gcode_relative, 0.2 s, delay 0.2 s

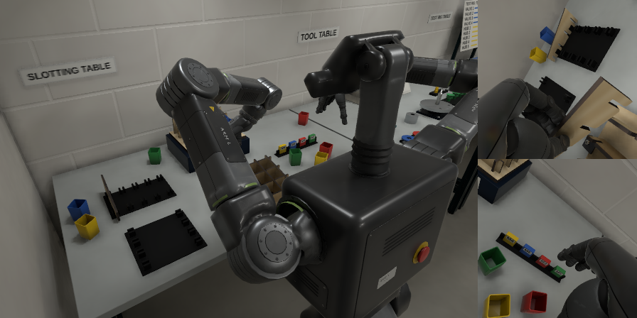R 425 -365 204, 0 0 -100, 100 0 0, 96, tips 15 -12 123, 21 106 124, 4 106 125, -13 107 122, -28 104 102. L 441 48 157, -15 11 -98, -40 -91 -4, 0, tips 15 -39 124, 24 -55 125, 6 -54 125, -10 -43 56, -22 -42 51. Base. Camera -223 430 634, 72 -45 -53, -54 -84 -1

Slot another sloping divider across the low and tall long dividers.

T2 G91 G1 X-9.4 Y-15.3 Z2.6 A0.0 B0.0 C7.9 S0.0
